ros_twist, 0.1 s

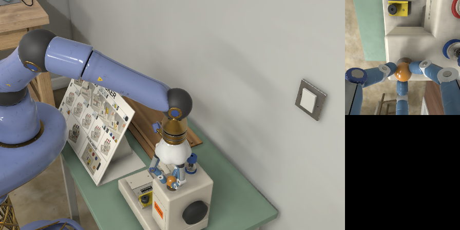R 254 -498 242, 0 1 -100, 73 -69 -1, 22, tips 0 -19 146, 18 10 146, -15 9 146. Base. Camera -288 -1024 1037, 57 56 -61, 72 -69 4

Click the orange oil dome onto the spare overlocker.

twist: {linear: {x: 0.000, y: 0.000, z: 0.000}, angular: {x: -0.02, y: -0.01, z: 0.01}}
gripper: {position: 0.007}
thumb: {thumb_x: 0.000, thumb_y: 0.000, thumb_z: 0.000}
index: {index_x: 0.000, index_y: 0.000, index_z: 0.000}
middle: {middle_x: -0.009, middle_y: 0.005, middle_z: 0.009}
cmd_vel: {linear: {x: 0.000, y: 0.000}, angular: {z: 0.00}}
